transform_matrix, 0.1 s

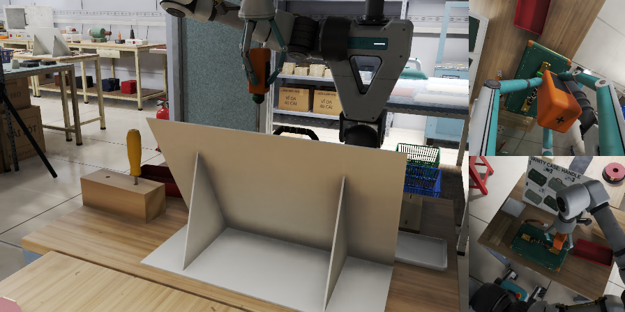R 410 -191 1058, -10 1 -100, -99 3 10, 35, tips 0 -15 196, 26 13 199, -23 15 199. Camera 1371 243 1222, -84 -43 -32, -46 89 1
matrix: -0.026 -0.995 -0.098 0.410 -1.000 0.026 0.006 -0.191 -0.003 0.098 -0.995 1.058; gripper: 0.035; thumb: 0.000 -0.015 0.196; index: 0.026 0.013 0.199; middle: -0.023 0.015 0.199

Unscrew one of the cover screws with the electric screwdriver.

matrix: -0.026 -0.995 -0.099 0.409 -1.000 0.026 0.006 -0.190 -0.003 0.099 -0.995 1.068; gripper: 0.020; thumb: 0.000 0.009 0.187; index: -0.013 -0.007 0.183; middle: 0.013 -0.007 0.184
